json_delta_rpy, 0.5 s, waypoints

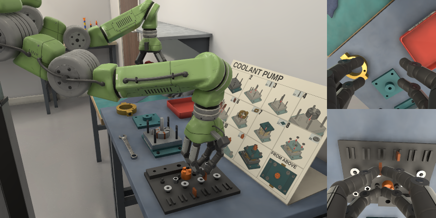R 546 -308 71, -2 8 -100, -96 -28 0, 0, tips 18 -9 146, 18 7 147, -18 5 145, -18 -7 145. L 481 285 170, 0 0 -100, 89 -46 0, 55, tips 19 35 146, 18 -36 146, -18 -35 147, -18 35 146. Base. Camera 369 -899 481, 13 92 -38, 99 -14 -1

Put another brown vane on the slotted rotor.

{"right": {"position": {"x": -39.1, "y": 156.5, "z": 38.9}, "rotation": {"roll": 3.2, "pitch": 1.3, "yaw": 35.1}, "thumb": {"thumb_x": 0.0, "thumb_y": 7.4, "thumb_z": -3.2}, "index": {"index_x": 0.0, "index_y": -11.0, "index_z": -4.7}, "middle": {"middle_x": 0.0, "middle_y": -6.5, "middle_z": -3.1}, "ring": {"ring_x": 0.0, "ring_y": 6.5, "ring_z": -2.7}}, "left": {"position": {"x": -0.8, "y": 0.8, "z": 0.0}, "rotation": {"roll": -0.1, "pitch": -0.1, "yaw": 0.0}, "thumb": {"thumb_x": 0.0, "thumb_y": -0.2, "thumb_z": 0.0}, "index": {"index_x": 0.0, "index_y": -0.5, "index_z": -0.1}, "middle": {"middle_x": 0.0, "middle_y": 0.2, "middle_z": 0.0}, "ring": {"ring_x": 0.0, "ring_y": 0.1, "ring_z": 0.1}}, "base": {"forward": 0.1, "left": -0.1, "turn_left": 0.0}}
